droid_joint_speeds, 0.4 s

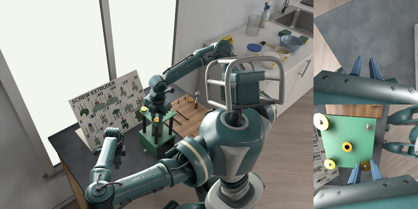R joints 139 -10 -113 88 144 -71 150, 332 117 250, 0 0 -100, -96 -28 0, 27. L joints 115 79 -123 124 -91 80 101, 352 340 85, 1 0 -100, 84 -54 1, 22. Torso joints 355. Base. Camera -268 654 1090, 55 -49 -68, -65 -76 2

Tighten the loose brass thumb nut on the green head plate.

[0.01, -0.01, 0.00, 0.00, -0.01, 0.00, 0.01, 0.62, 0.00, 0.00, 0.00, 0.00, 0.00, 0.00, 0.00, 0.80, 0.000, 0.000, 0.000, 0.000]
